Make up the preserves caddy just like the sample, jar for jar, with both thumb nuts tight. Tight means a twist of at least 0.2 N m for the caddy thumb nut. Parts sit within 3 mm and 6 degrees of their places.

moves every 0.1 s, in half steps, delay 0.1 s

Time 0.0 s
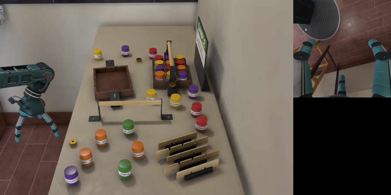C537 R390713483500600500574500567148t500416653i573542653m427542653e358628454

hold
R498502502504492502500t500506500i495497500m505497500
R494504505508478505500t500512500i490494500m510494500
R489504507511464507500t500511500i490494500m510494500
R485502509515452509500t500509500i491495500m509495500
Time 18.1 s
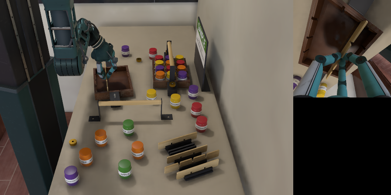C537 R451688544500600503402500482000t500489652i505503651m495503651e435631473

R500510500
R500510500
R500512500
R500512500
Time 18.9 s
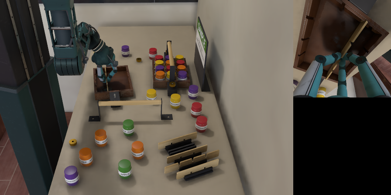C537 R451693544500600502402500482000t500489652i505503651m495503651e435631474

hold
Rt500518490i479488485m520488485
R502500500t500502499i498499499m502499499
Rt500499500i501500500m499500500
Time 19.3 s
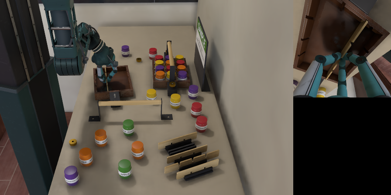C537 R451693544500600502402500482000t500489652i505503651m495503651e435631474

R500500500t500499500i501501500m499501500
R500498500t500499499i501501499m499501499
R500494500t500499499i501501499m499501499
R500484500t500493499i508505500m492505500
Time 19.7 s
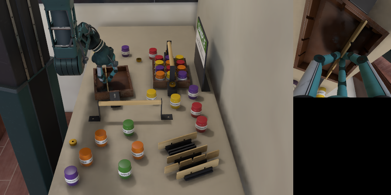C537 R451693544500600502402500482005t500486653i508504652m492504651e435631474

R500474498t500489500i513507501m487508501
R502462496t500491500m489507501
R508450495500502500500t500497500i506503501m494503501
R527436486500508500500t500501500
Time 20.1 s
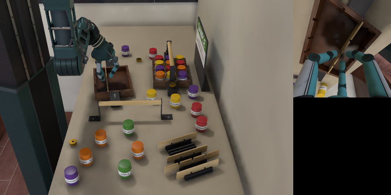C537 R451686544500600502402500482028t500476652i519511652m481511652e435631473

R548428474500516500500
R572440462498524500500
R586460453498530500500
R591480444498532500500
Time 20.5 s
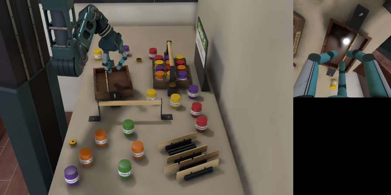C537 R463673537499600502400500496028t500477652i519511652m481511652e435631472

R592492436498532500500
R590498431498532498500
R587502427498532498500
R585502423498530498500
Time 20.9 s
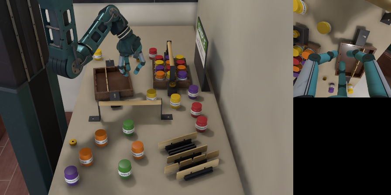C537 R482671524499600502402499519028t500477652i519511652m481511652e433631471

R583502421498530498500
R579502416498530498500
R573500416498530498500
R570498414498528498500
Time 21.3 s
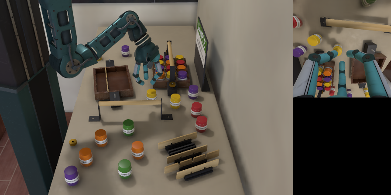C537 R500671507499600502408499540028t500477652i519511652m481511652e433631473

R568498409498528498500
R564502407498528500500
R560506405498528500500
R558506405498528498500
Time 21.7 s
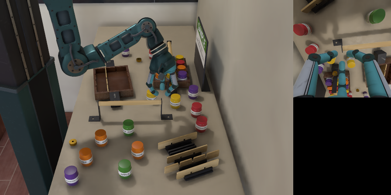C537 R513671488499600502419498558028t500477652i519511652m481511652e438631476

R557504402496528498500
R551502398496528500500
R543500395498528500500
R539500393498528500500
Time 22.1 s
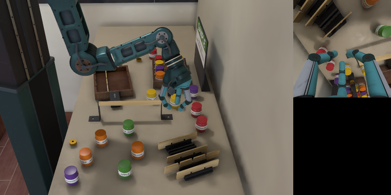C537 R525671467500600501432499574028t500477652i519511652m481511652e448630476

R537504393498526500500
R533510392498526500500
R529518394498526500500
R524526402498524500500
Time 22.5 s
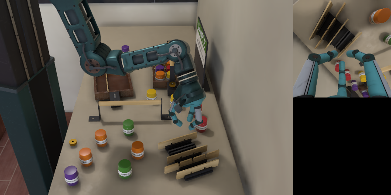C537 R532673444499600501448499585028t500477652i519511652m481511652e458628472

R519536413498522500500
R511540441498516500500
R505540470
R501532490498502498500
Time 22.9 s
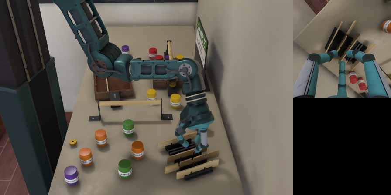C537 R535680428499600501460498592028t500477652i519511652m481511652e466624465

R500520498
R500512500
hold
hold
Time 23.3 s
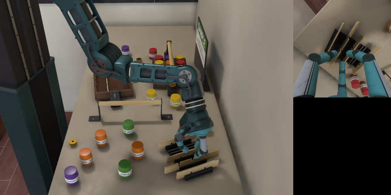C537 R536684427500600501460499592028t500477652i519511652m481511652e466624465

hold
hold
R500514500t500501500i499499500m501499500
R498530500t500507497i491495496m509495496
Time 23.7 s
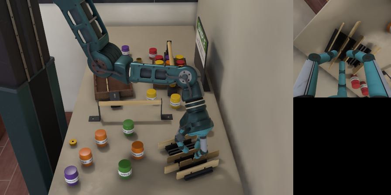C537 R536684427500600500460500592028t500477652i519511652m481511652e466624465

R498538498t500502500i498499500m502499500
R498536498t500505498i493496497m507496497
R498526498t500512495i486492492m514492492
R498516500t500501500i499499500m501499500
